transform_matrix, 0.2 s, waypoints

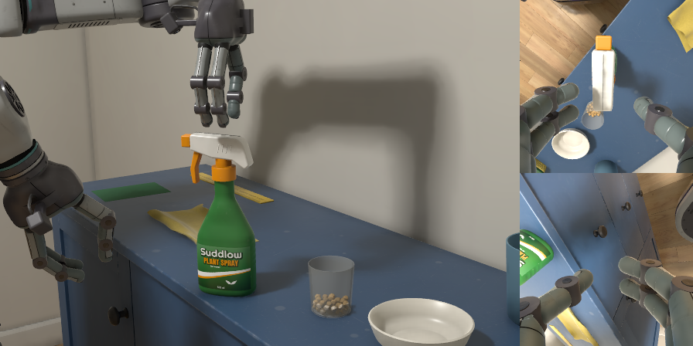R 358 48 877, 27 40 -87, -84 -34 -42, 24, tips 0 -21 145, 12 20 147, -12 20 146. L 516 159 1056, 0 0 -100, 11 99 0, 51, tips 0 35 146, 12 -33 146, -12 -34 146. Camera 762 -748 1191, -21 95 -23, 98 21 -2
right matrix: 0.465 -0.843 0.269 0.358 -0.849 -0.339 0.405 0.048 -0.250 -0.417 -0.874 0.877; gripper: 0.024; thumb: 0.000 -0.021 0.145; index: 0.012 0.020 0.147; middle: -0.012 0.020 0.146
left matrix: -0.993 0.115 -0.001 0.516 0.115 0.993 -0.003 0.159 0.000 -0.004 -1.000 1.056; gripper: 0.051; thumb: 0.000 0.035 0.146; index: 0.012 -0.033 0.146; middle: -0.012 -0.034 0.146

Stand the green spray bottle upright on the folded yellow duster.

right matrix: 0.465 -0.843 0.270 0.359 -0.849 -0.340 0.404 0.048 -0.249 -0.417 -0.874 0.877; thumb: 0.000 -0.022 0.145; middle: -0.012 0.021 0.146
left matrix: -0.993 0.117 0.001 0.516 0.117 0.993 -0.006 0.160 -0.001 -0.005 -1.000 1.050; gripper: 0.052; index: 0.012 -0.034 0.146
